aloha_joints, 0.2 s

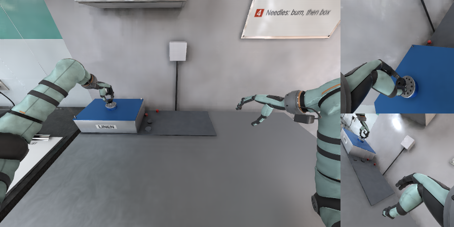R joints 46 44 17 117 107 -120 51, 514 -269 188, 20 26 -94, 86 41 30, 62, tips 13 2 105, 18 77 105, 3 77 105. L joints 77 57 -30 65 95 -93 30, 680 329 148, 0 0 -100, -97 25 0, 12, tips 12 -23 104, 13 -57 105, 5 -38 53. Torso joints 202. Base. Head 1 27. Camera 180 2 446, 79 2 -61, 2 -100 0
[1.336, 0.991, -0.526, 1.142, 1.666, -1.621, 0.523, 0.14, 0.012, -0.023, 0.104, 0.013, -0.057, 0.105, 0.005, -0.038, 0.053, 0.806, 0.772, 0.291, 2.036, 1.867, -2.099, 0.898, 0.77, 0.013, 0.002, 0.105, 0.018, 0.077, 0.105, 0.003, 0.077, 0.105, 0.202, 0.000, 0.000, 0.000, 0.025, 0.473]

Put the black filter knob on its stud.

[1.332, 0.988, -0.526, 1.140, 1.662, -1.615, 0.518, 0.00, 0.014, -0.033, 0.102, 0.014, -0.047, 0.103, 0.005, -0.037, 0.053, 0.806, 0.771, 0.291, 2.035, 1.866, -2.099, 0.898, 0.77, 0.013, 0.002, 0.105, 0.018, 0.077, 0.105, 0.004, 0.077, 0.105, 0.202, 0.000, 0.000, 0.000, 0.027, 0.474]
